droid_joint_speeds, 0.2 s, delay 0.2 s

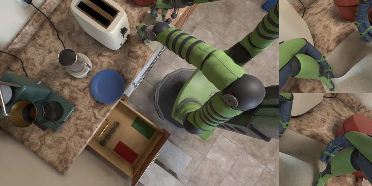R joints -67 14 -54 122 -28 22 31, 541 -140 480, -5 3 -100, 100 8 -5, 50, tips 15 6 146, 24 72 144, 6 71 144. L joints 99 -34 119 114 3 25 20, 541 7 477, -8 -3 -100, -99 7 8, 3, tips 15 -23 147, 23 -39 143, 6 -41 143. Torso joints 322. Camera 348 333 1313, 5 -7 -100, -81 -59 0

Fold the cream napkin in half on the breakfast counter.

[-0.06, -0.08, -0.01, -0.06, -0.03, 0.14, 0.01, 0.57, 0.000, 0.000, 0.000, -0.001, 0.005, 0.000, 0.000, 0.000, 0.000, 0.00, 0.00, 0.00, 0.00, 0.00, 0.00, 0.00, 1.00, 0.000, 0.000, 0.000, 0.000, 0.000, 0.000, 0.000, 0.000, 0.000, 0.000]
